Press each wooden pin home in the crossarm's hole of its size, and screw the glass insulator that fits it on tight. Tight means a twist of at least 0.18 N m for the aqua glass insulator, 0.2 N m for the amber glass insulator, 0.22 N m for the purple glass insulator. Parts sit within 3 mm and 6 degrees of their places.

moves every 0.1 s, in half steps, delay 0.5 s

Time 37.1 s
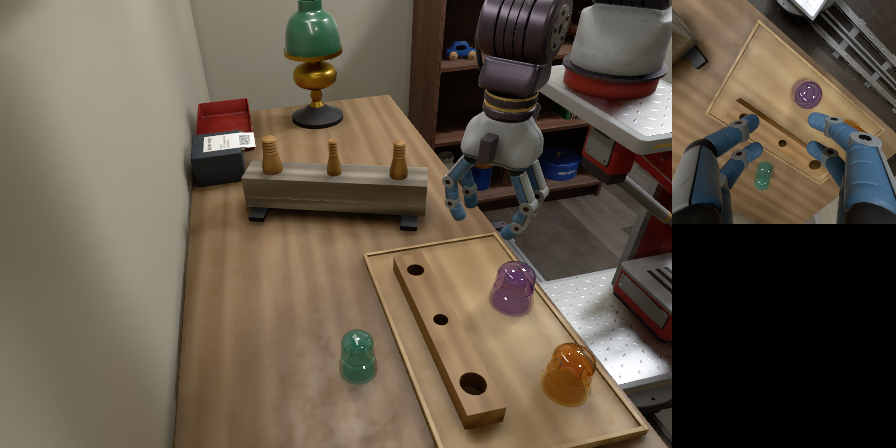C536 R553602383500600501579501439053t518465647i518535647m482535646r482466646e586461421

R532538426498476500500
R523538451498482500500
R516534474498490500500
R505524491
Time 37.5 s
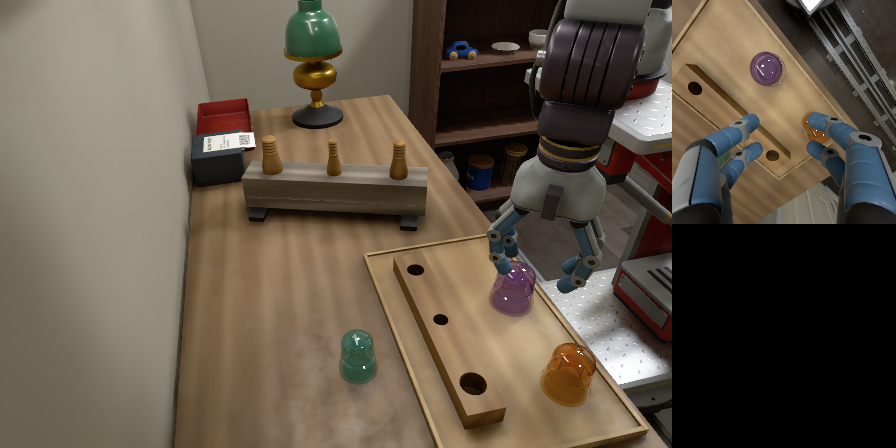C536 R563607361500600501589501454053t518465647i518535647m482535646r482466646e591469408

R502516498500498500500
hold
hold
hold
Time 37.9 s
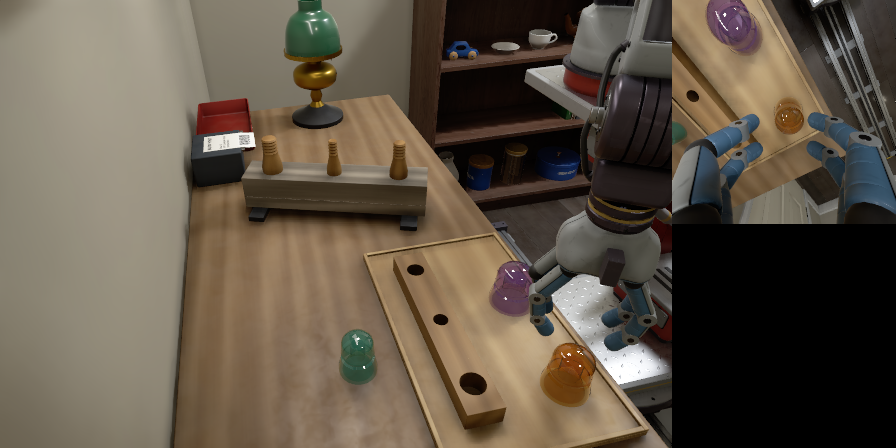C536 R569614347500600500595500468053t518465647i518535647m482535646r482466646e593477400

R500506500
R500514500
R502528500
R502538500t500502499i500498499m500498500r500501500
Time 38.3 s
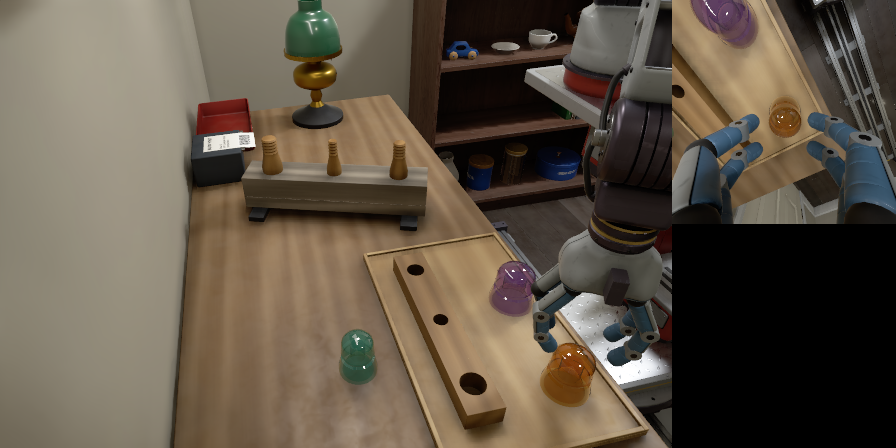C536 R569617347500600500595500469053t518465647i518535647m482535646r482466646e593479398

R502546500t500506499i500494499m500495500r500505500
R500544498t500509500i500491500m500491500r500508500
R502536498t500511500i500489500m500489500r500511500
R502522498t500510500i500489500m500489500r500511500
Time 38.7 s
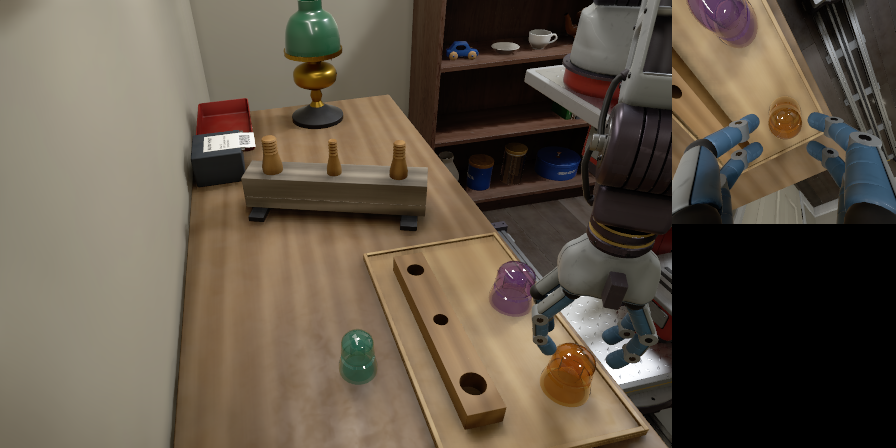C536 R569620347500600500595500469053t518465647i518535647m482535646r482466646e592481397

R502510498t500506499i500490498m500490498r500510498
Rt500514495i500479493m500480493r500521493
Rt500523489i500467484m500468484r500534484
Rt500526488i500464482m500465483r500537482
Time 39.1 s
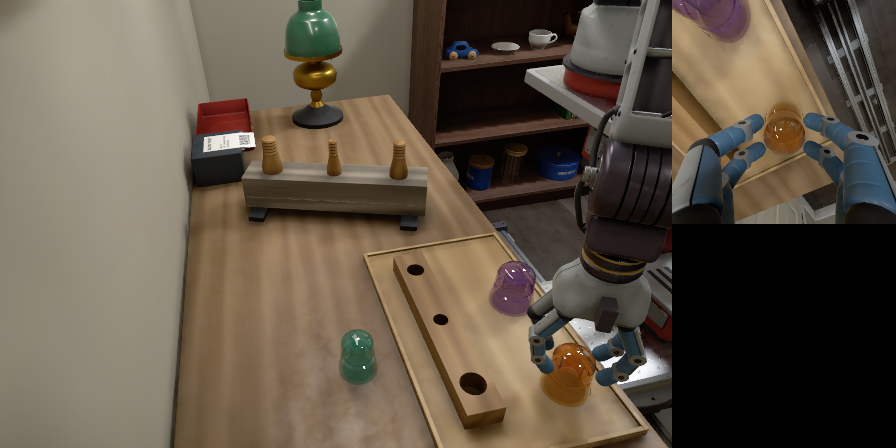C536 R569629347500600500595500469037t518474647i518527647m482527647r482473646e591487394

Rm500466483
R500496502t499521491i500468485m500470486r500532485
R500488502t499522490i500466484m500469485r500534484
R497472510500498500500t499521491i500468485m500471486r500532485
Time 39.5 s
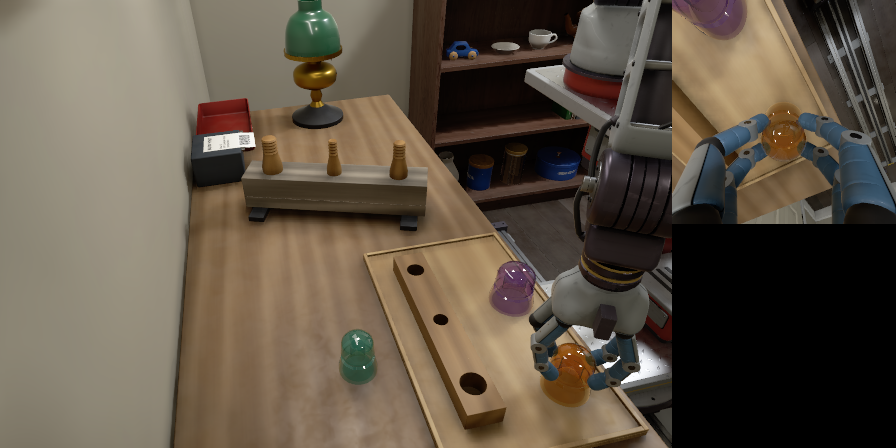C536 R570630347500600500595500469030t519477646i518524646m482522646r482476646e591487393

R493452519500496500500t499522490i500466484m500469485r500534484
R485440540500494500500t499524490i500464483m500467484r500535483
R476436561500494500500
R467438580500494500500
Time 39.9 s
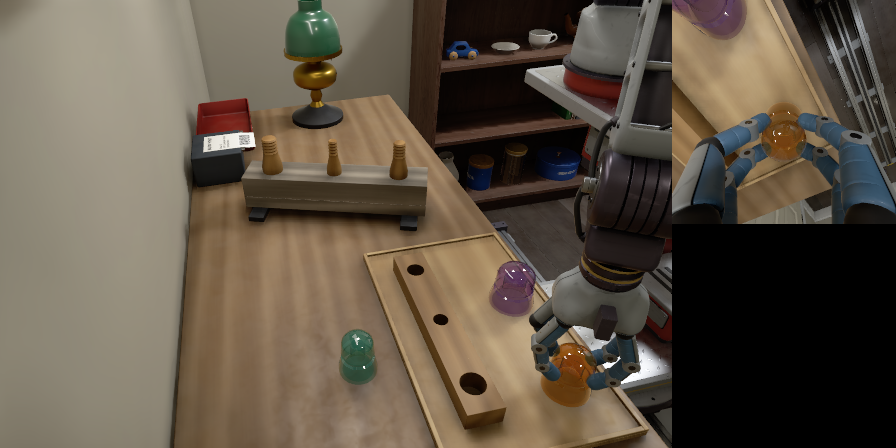C536 R570629347500600500595500469030t520478645i518523646m482522645r482477646e591487394

R464442590500494500500
R461444598
R460446604500496500500
R460446604500494500500
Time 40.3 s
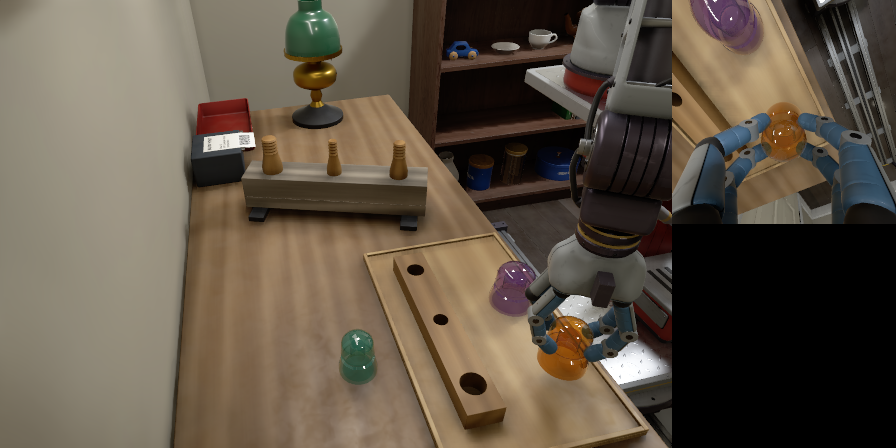C536 R567618354500600500596500473029t520478645i518523646m482522645r482477646e590477401

R460450602502494500500
R461452600502494500500
R460456602502494500500
R460460606502494500500
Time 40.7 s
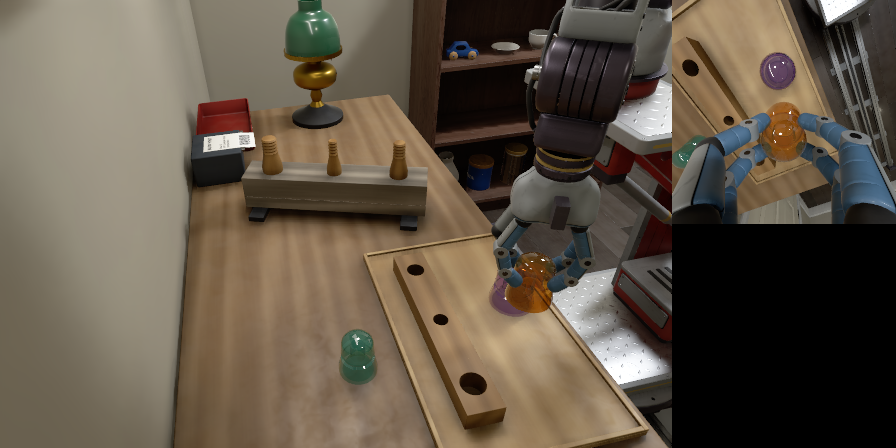C536 R559607374500600499597500476029t520478645i518523646m482521645r482477646e587464416

R460464606502494500500
R458466603502494500500
R456466601
R454468603500496500500t498523490i501464483m501468485r501535483
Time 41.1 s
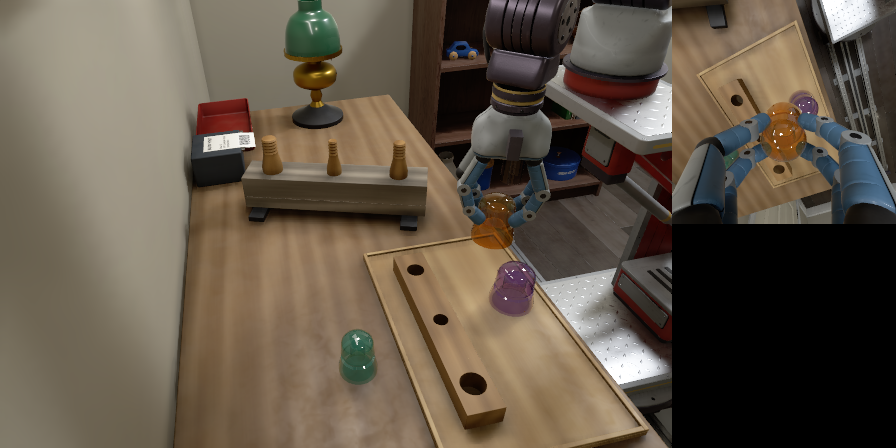C536 R551597394500600499598500480029t520478645i518523646m482521645r482477646e586455432

R454470605500494500500i501464483m501468485r501535483
R456478605502494500500i501464483m501468485r501535483
R460484606502494500500i501464483m501468485r501535483
R463496600502494500500i501464483m501468485r501535483
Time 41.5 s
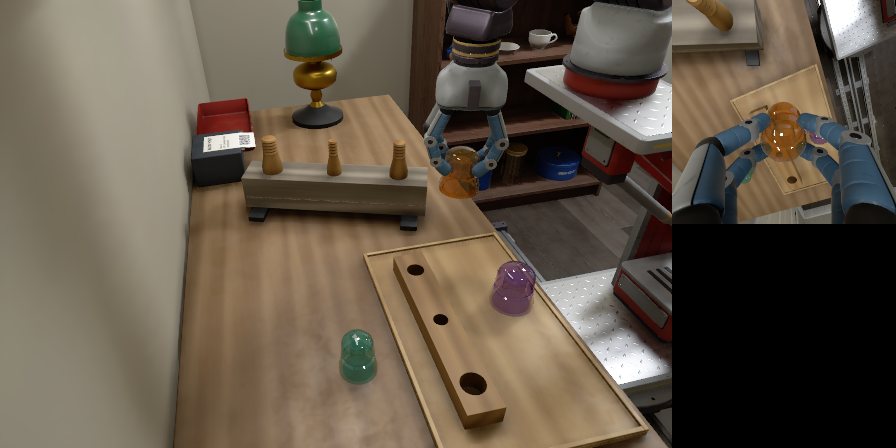C536 R542591415500600500599500484029t520478645i518523646m482521645r482477646e585449446

R464506590502494500500i501464483m501468485r501535483
R468520570502494500500i501464483m501468485r501535483
R477534549i501464483m502468485r501535483
R486542526502496500500i502464483m502468485r502535483
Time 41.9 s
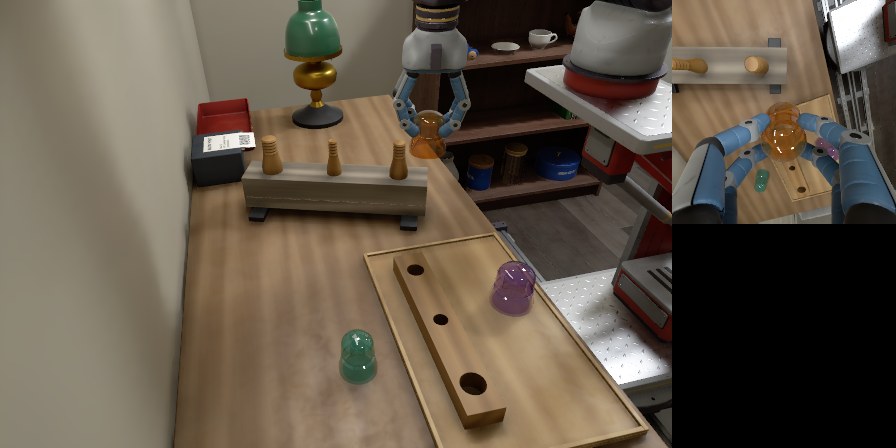C536 R534586437500600500599499488029t519478645i518523646m482522645r482477646e584446458

R494542513i502464483m502468485r502535483
R499532504500498502500i502464483m502468485r502535483
R500520500i502464483m502468485r502535483
R500510498i502464483m502468485r502535483
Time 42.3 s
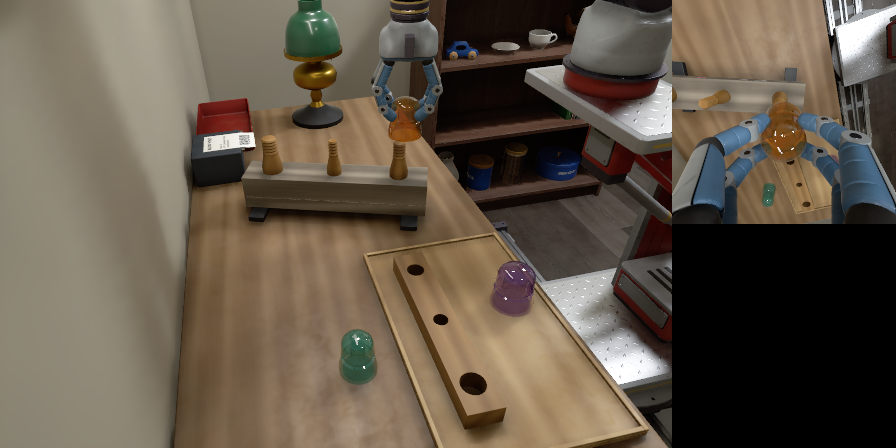C536 R528590452501600500600499491029t519478645i518523646m482522645r482477646e578448465

Ri502464483m502468485r502535483
Ri502464483m502468485r502535483
Ri502464483m502468485r502535483
Ri502464483m502468485r502535483
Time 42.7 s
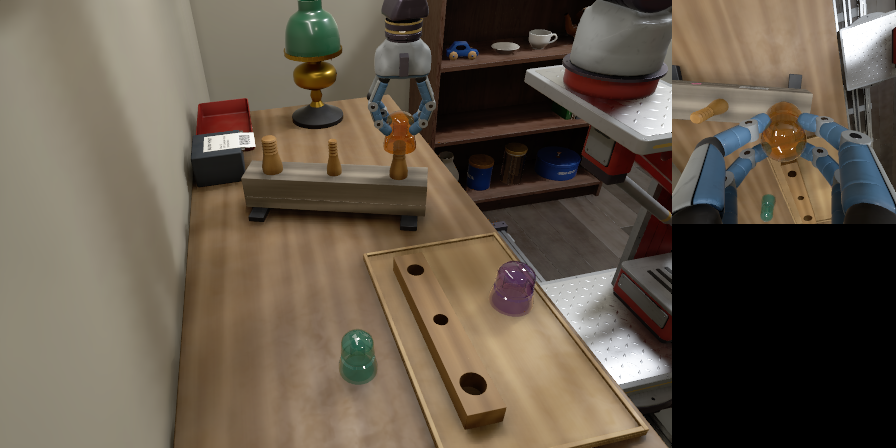C536 R527597453500600500600500493029t519478645i518523646m482522645r482477646e572451464

Rt498521491i502467484m502470486r502533484
R500502500t498518493i502471488m502474490r502529488
R500506502t498516494i502474489m502478491r502526489
R500508502t499514495i502476491m502480493r502524491
R502508502i502478492m502481493r502522492
R502508502t499513495i502479492m502482493r502521492
R502510502t499512496i502480493m502483494r502520493
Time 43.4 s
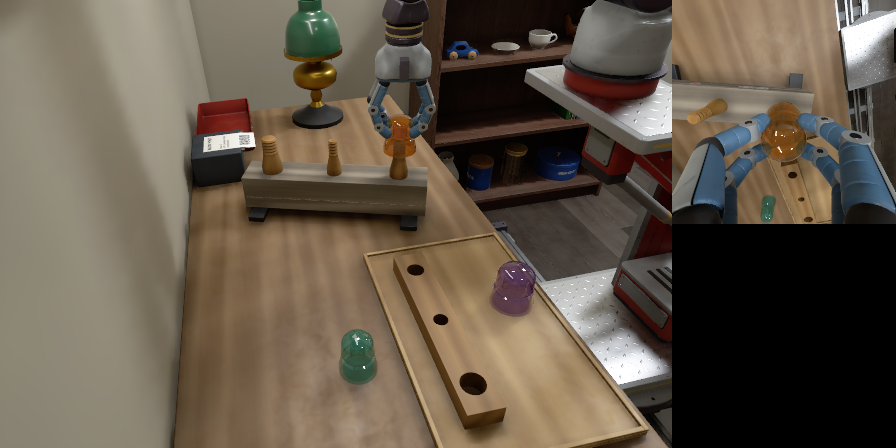C536 R527597453500600500600500493030t519478645i518523646m482522645r482477646e572452464

R500508502i502480493m503483494r502520493
R500508500500504500500t499511496i503481493m503484494r503519493
R502506500500530498500i503481493m503484494r503519493
R502504500500562498500i503481493m503484495r503519493
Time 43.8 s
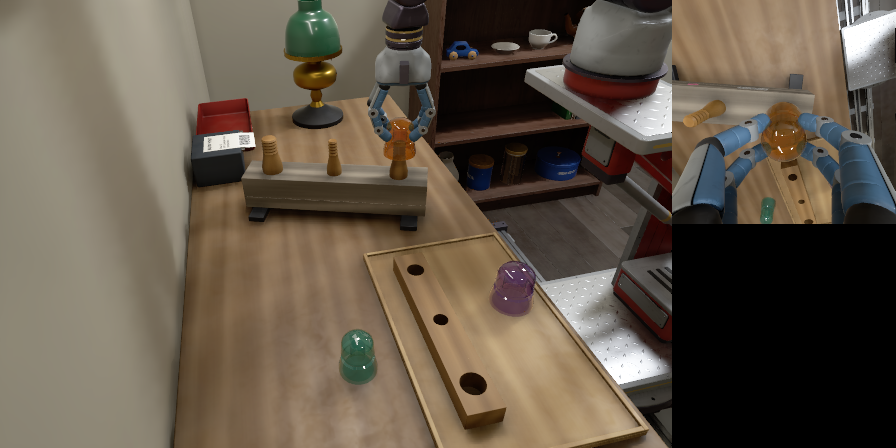C536 R527599454500600500600500493030t519478646i518524646m482522646r482477646e570453464

R502502502500592500500i503482493m503484495r503519493
R502502502500610500500i503482494m503484495r503519494
R500502502500618500500i503482494m503484495r503519494
R500502502500622498500t499511497i503482494m503484495r503519494
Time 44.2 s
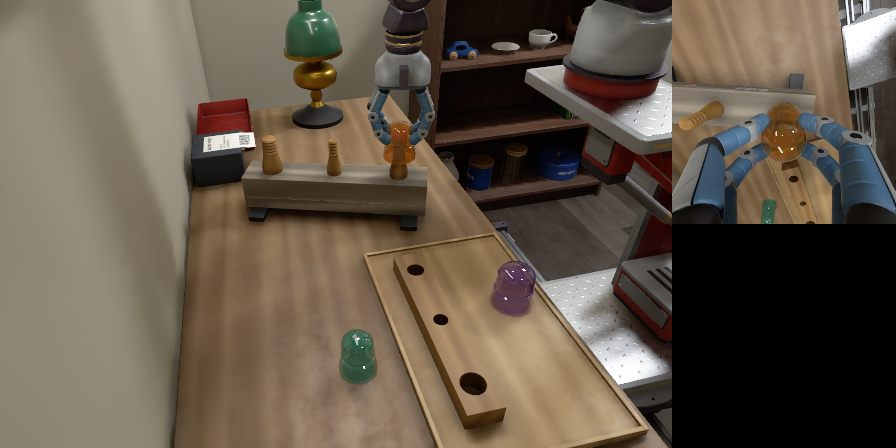C536 R527601453500600500599500486030t519477646i518523646m482523646r482476646e569454463

R499502504500622498500i503482494m503484495r503518494
R499502504500622500500i503482494m503484495r503518494
R499502504500620500500i503481494m503483495r503518494
R500502502500622500500t499510497i503481494m503483495r503517494
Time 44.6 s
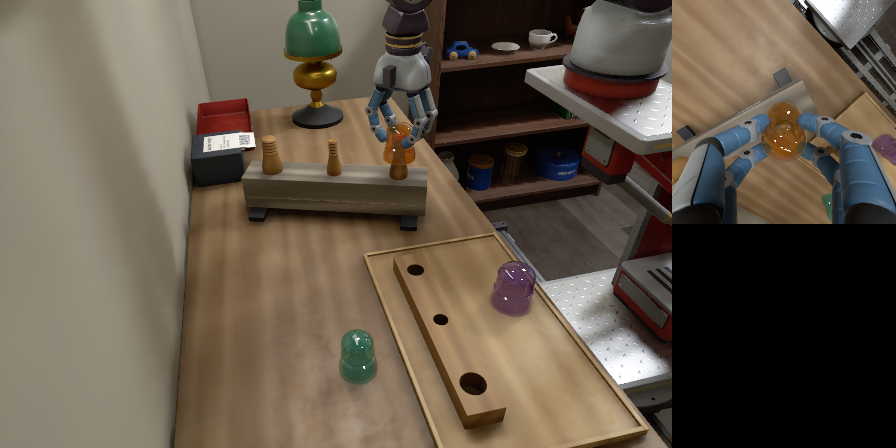C536 R527601453500600500566500425030t519477646i518524646m482523646r482476646e569454463

R499502504500622500500i503481494m503483495r503517494
R499502504500622500500i503481494m503483494r503517494
R499502504500620500500i503481494m503483494r503517494
R499502504500622500500i503481493m503483494r503517494
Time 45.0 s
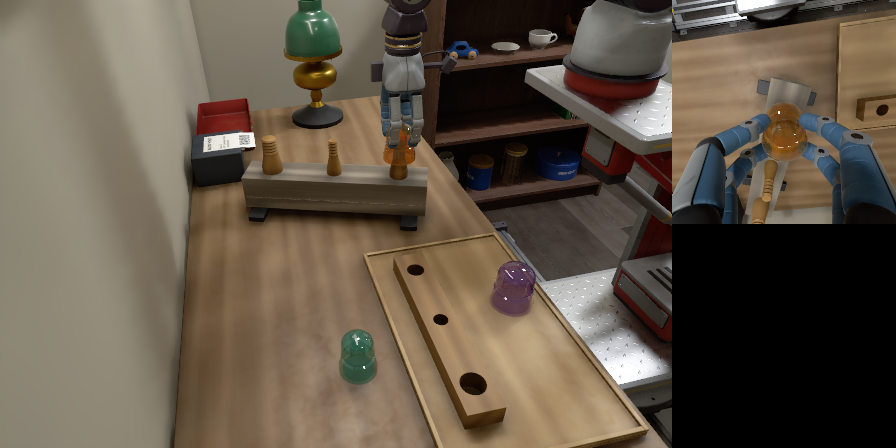C536 R527601454500600500489500401031t519478646i518525646m482524646r482477646e568454463

R499502504500622500500i503481494m503483495r503517494
R499502504500622500500i503481494m503483495r503517494
R501502504500620500500i503481494m503484495r503517494
R501502504500620500500i503481494m503484495r503517494
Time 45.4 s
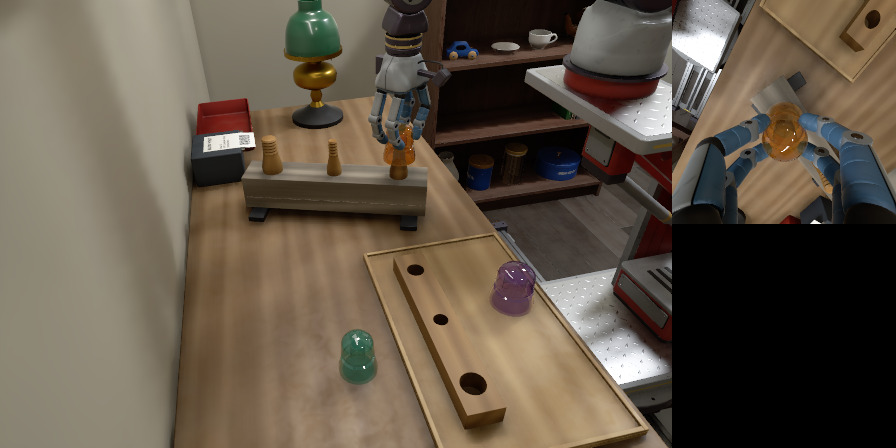C536 R527602454500600500419499442031t519478646i518525646m482523646r482477646e568454463

R501502504500622500500i503481494m503484495r503517494
R501502504500622500500i503481493m503484495r503517494
R503502504500622498500i503481494m503485495r503518494
R503502504500620498500t499509498i502486496m502489497r502514496
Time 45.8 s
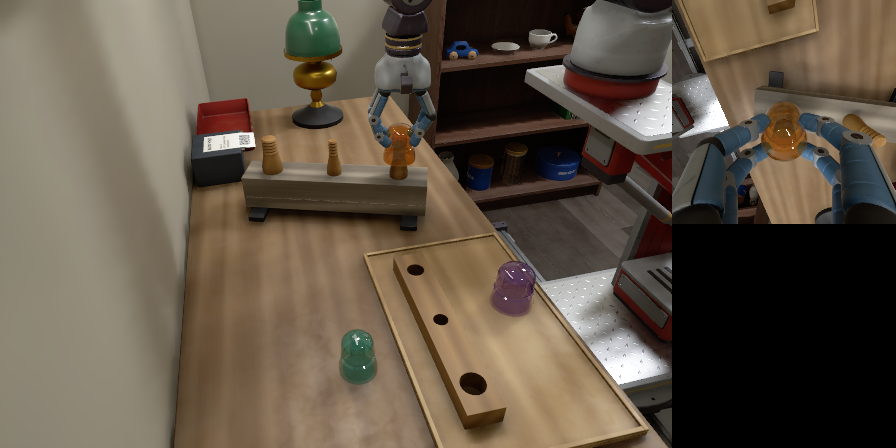C536 R527602454500600500402500522031t519477646i518524646m482523646r482477646e568454463

R503502504500606498500t500503499i501495499m501496499r501505499
R504502503502586500500t500500499i500501500m500501500r500501500
R502502502502554500500t500500499r500500499
R502502500t499500500i500502500m500502500r500501500
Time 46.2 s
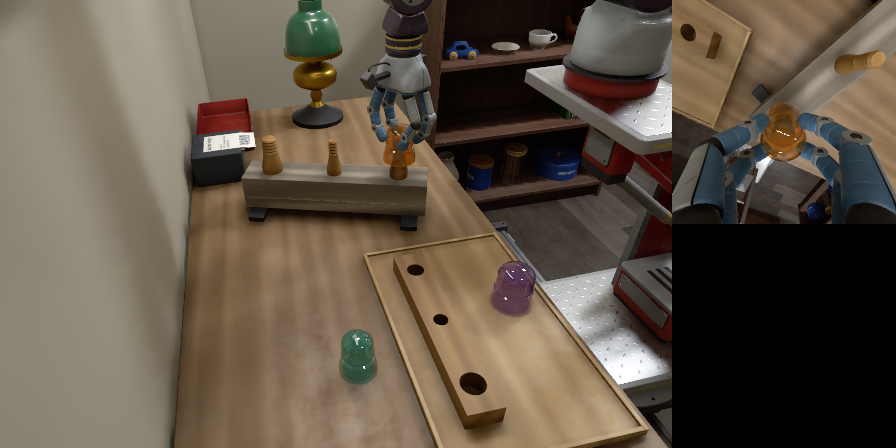C536 R527602454499600500451500587031t519476646i518523646m482522646r482476646e568454463

R502502500500482500500i500502500r500500499
R502500500500448500500t500499500i500504500m500503500r500498500
R502500502500414500500t500494500i500508500m500507500r500494500
R502502502500394500500t500493500i500506500m500507500r500493500
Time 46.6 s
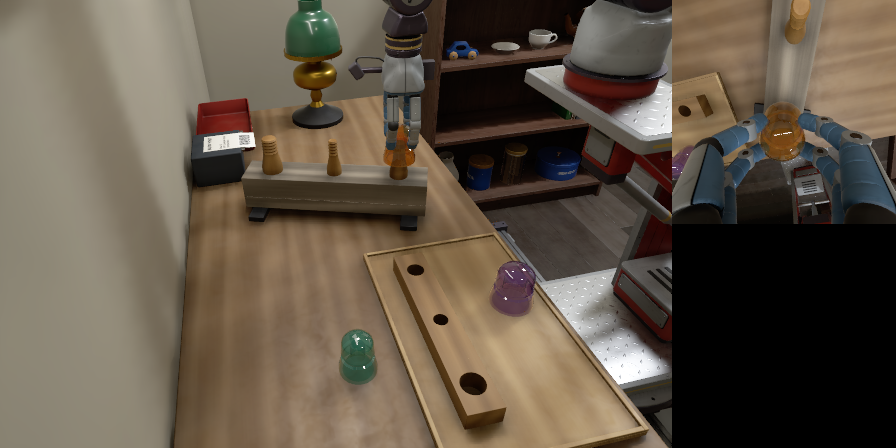C536 R527602454500600500508500600034t519474646i518524646m482523646r482474646e568454463

R500502502500382500500t499494500r500496501
R498500500502380500500t500498500
R498500500502380500500m500502500
R498500500500380500500t500501500
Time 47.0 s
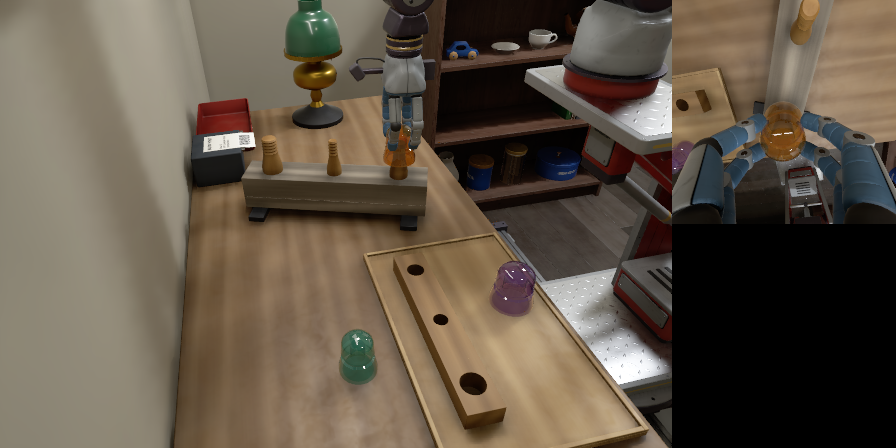C536 R527602454499600500478500598041t519472646i518528646m482526646r482472646e568454463

R498500502500380498500m500501501
R500500500500380500500
R500500498500382500500
R500500498500382500500
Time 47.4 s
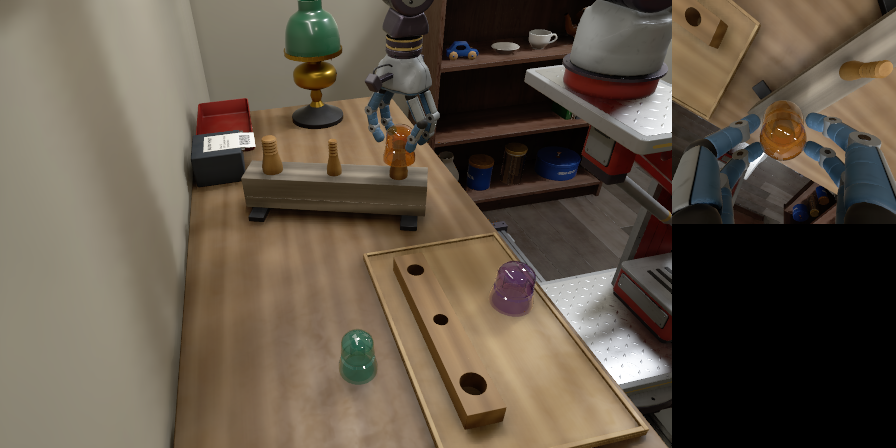C536 R527602454499600500413499550050t519467646i518532646m482531646r482467647e568455463

R498500500500380500500
R500500500500380500500
R500500500500380500500
R500500500500380500500
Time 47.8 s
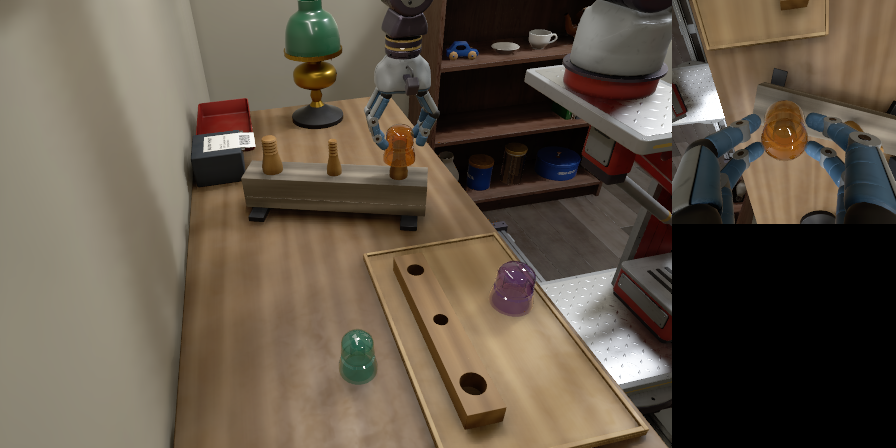C536 R527602454500600500405500469049t518467646i518532646m482533647r482468647e568455463

R500500500500380500500
R500498500500380500500
R500500498500380500500
R500500500500380500500
